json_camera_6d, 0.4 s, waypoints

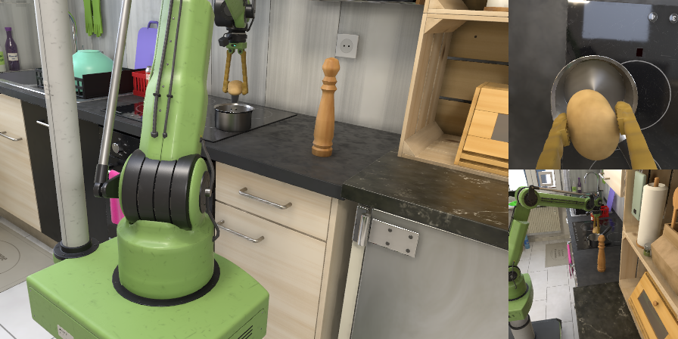R -65 -278 1460, -4 94 35, -93 -16 32, 55. Camera 1312, 5 -93 -36
{"arm": {"position": [-0.065, -0.278, 1.460], "rotation": [-0.352, 0.312, -0.882, -0.935, -0.159, 0.317], "gripper": 0.055}}

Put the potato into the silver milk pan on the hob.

{"arm": {"position": [-0.069, -0.209, 1.489], "rotation": [-0.364, 0.320, -0.875, -0.930, -0.169, 0.326], "gripper": 0.046}}
